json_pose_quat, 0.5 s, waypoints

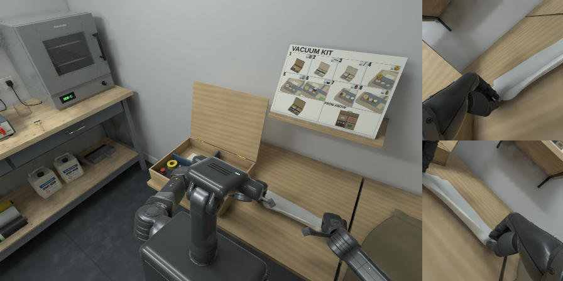R 497 -231 46, 25 7 -97, 93 27 26, 0, tips 15 37 125, 19 51 126, 3 49 125, -13 47 122, -28 49 109. L 496 43 46, 16 1 -99, -99 0 -16, 0, tips 16 -37 125, 22 -51 126, 3 -50 126, -12 -47 122, -28 -49 109. Base. Camera -154 -212 903, 63 50 -60, 59 -81 -6
{"right": {"position": [0.497, -0.231, 0.046], "rotation": [0.077, 0.596, 0.792, 0.103], "gripper": 0.000, "thumb": [0.015, 0.037, 0.125], "index": [0.019, 0.051, 0.126], "middle": [0.003, 0.049, 0.125], "ring": [-0.013, 0.047, 0.122], "little": [-0.028, 0.049, 0.109]}, "left": {"position": [0.496, 0.043, 0.046], "rotation": [0.058, -0.707, 0.703, -0.053], "gripper": 0.000, "thumb": [0.016, -0.037, 0.125], "index": [0.022, -0.051, 0.126], "middle": [0.003, -0.050, 0.126], "ring": [-0.012, -0.047, 0.122], "little": [-0.028, -0.049, 0.109]}, "base": [0.000, 0.000, 0.000]}

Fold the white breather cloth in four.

{"right": {"position": [0.480, -0.231, 0.031], "rotation": [0.042, 0.661, 0.748, 0.042], "thumb": [0.018, 0.060, 0.115], "index": [0.019, 0.036, 0.119], "middle": [0.004, 0.043, 0.122]}, "left": {"position": [0.479, 0.044, 0.030], "rotation": [0.027, -0.708, 0.705, -0.025], "thumb": [0.018, -0.061, 0.115], "index": [0.020, -0.037, 0.121], "middle": [0.004, -0.043, 0.122], "ring": [-0.012, -0.046, 0.122]}}
